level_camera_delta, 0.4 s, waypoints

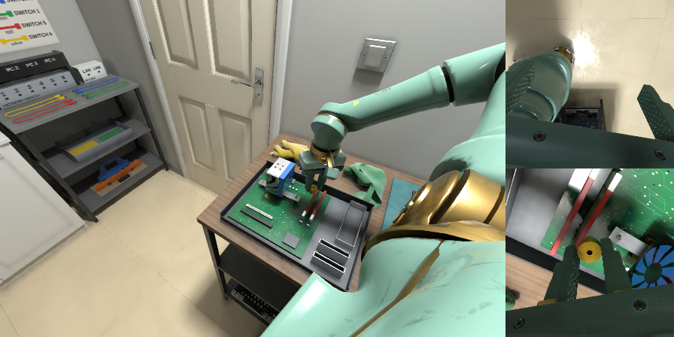R 178 461 420, 0 100 0, -98 0 -17, 24. L -488 349 -322, -1 100 0, -69 -1 73, 110. Base. Head -43 43. Camera 567, 0 68 73, 100 0 0

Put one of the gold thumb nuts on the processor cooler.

R473507508501465500476 L500500500 B500500500
